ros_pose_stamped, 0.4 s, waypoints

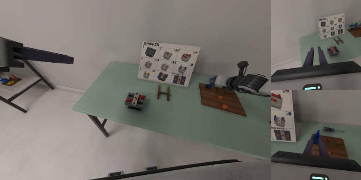R 531 -584 122, 69 -35 -63, -45 -89 0, 23. L 455 191 376, 69 -43 -58, -53 -85 0, 19. Base. Head -7 48. Camera 149 -9 531, 67 -8 -74, -11 -99 0
right_pose: {position: {x: 0.5309, y: -0.5841, z: 0.1224}, orientation: {x: 0.880, y: -0.207, z: 0.417, w: 0.100}}
right_gripper: {position: 0.0229}
left_pose: {position: {x: 0.4547, y: 0.1906, z: 0.3765}, orientation: {x: 0.855, y: -0.245, z: 0.439, w: 0.127}}
left_gripper: {position: 0.0188}
base: {forward: 0.0000, left: 0.0000, turn_left: 0.000}
head: {pan: -0.114, tilt: 0.831}

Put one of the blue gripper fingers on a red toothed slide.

right_pose: {position: {x: 0.5083, y: -0.4390, z: 0.1362}, orientation: {x: 0.882, y: -0.196, z: 0.419, w: 0.092}}
right_gripper: {position: 0.0004}
left_pose: {position: {x: 0.4548, y: 0.1907, z: 0.3765}, orientation: {x: 0.855, y: -0.245, z: 0.439, w: 0.127}}
head: {pan: -0.113, tilt: 0.831}
